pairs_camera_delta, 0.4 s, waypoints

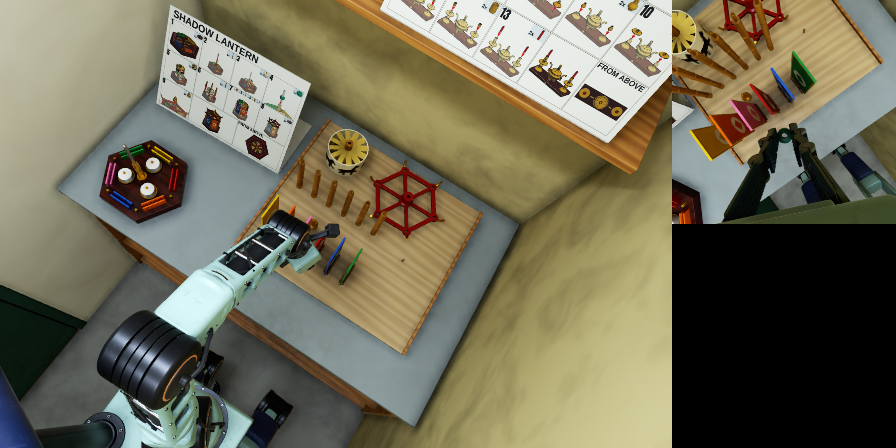R -73 79 1162, 5 22 97, 59 78 -21, 22. Base. Camera 1321, 12 -33 -93

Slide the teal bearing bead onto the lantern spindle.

position x=-110 y=-80 z=-21 rotation rx=-0.1 ry=-0.9 rz=-1.7 grip=-21 | base forward=+0 left=+0 turn_left=+0.0
